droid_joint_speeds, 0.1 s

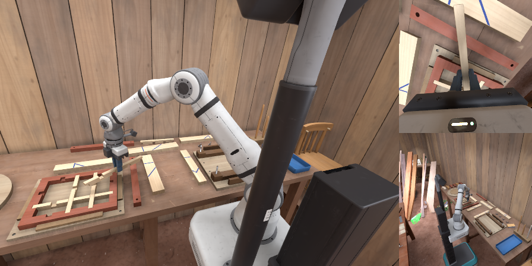R joints -49 39 87 0 54 107, 457 449 94, 0 -1 -100, -85 -53 1, 15. Torso joints 500. Base. Camera -291 395 626, 83 -35 -43, -35 -93 9

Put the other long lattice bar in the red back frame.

[-0.34, 0.49, -0.91, -0.08, 0.39, 1.37, 0.92, 0.000, 0.000, 0.000, 0.00]
